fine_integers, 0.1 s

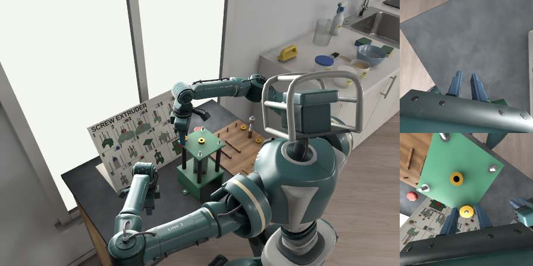R 428 117 251, 0 0 -100, -68 74 0, 38. L 352 341 84, 1 0 -100, 84 -54 1, 22. Base. Camera -268 654 1090, 55 -49 -68, -65 -76 2
42808,11688,25114,11408,-29268,14,3817,35197,34054,8439,27524,14975,183,2180,0,0,0

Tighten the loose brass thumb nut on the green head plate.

42792,11721,25138,11640,-29223,135,3817,35185,34038,8451,27526,14975,184,2180,2,19,0
